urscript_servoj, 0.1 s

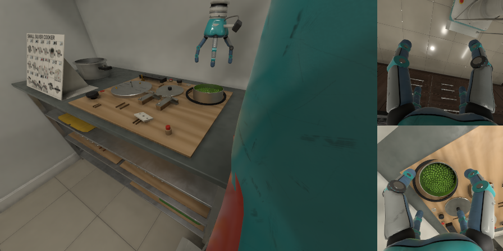R joints 0 114 -24 99 112 -64 -22, 313 -607 189, 0 0 -100, 94 34 0, 118, tips 0 -66 123, 65 0 124, 0 66 123, -66 0 123. L joints 63 82 -69 140 -96 79 -48, 299 298 163, 0 0 -100, -50 -87 0, 126, tips 0 73 123, 73 0 123, 0 -73 123, -73 0 123. Torso joints 505. Base. Head -60 38. Camera 119 -75 291, 39 -68 -62, -87 -50 0
servoj([-0.0049, 1.9882, -0.4125, 1.7196, 1.9631, -1.1224, -0.3759]) # right
rq_move(16) # right
set_thumb([0.000, -0.066, 0.123]) # right
set_index([0.065, 0.000, 0.124]) # right
set_middle([0.000, 0.066, 0.123]) # right
set_ring([-0.066, 0.000, 0.123]) # right
servoj([1.0974, 1.4361, -1.2053, 2.4419, -1.6677, 1.3871, -0.8349]) # left
rq_move(0) # left
set_thumb([0.000, 0.073, 0.123]) # left
set_index([0.073, 0.000, 0.123]) # left
set_middle([0.000, -0.073, 0.123]) # left
set_ring([-0.073, 0.000, 0.123]) # left
set_torso([0.505])
set_base([0.000, 0.000, 0.0000])
set_head([-1.0463, 0.6624])

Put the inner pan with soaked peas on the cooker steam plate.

servoj([-0.0003, 1.9435, -0.3976, 1.6976, 1.9315, -1.1524, -0.3743]) # right
rq_move(31) # right
set_thumb([0.000, -0.059, 0.123]) # right
set_index([0.058, 0.000, 0.124]) # right
set_middle([0.000, 0.061, 0.123]) # right
set_ring([-0.058, 0.000, 0.123]) # right
servoj([1.0986, 1.4344, -1.2052, 2.4420, -1.6674, 1.3888, -0.8329]) # left
set_base([0.000, 0.000, -0.0006])
set_head([-1.0435, 0.6627])
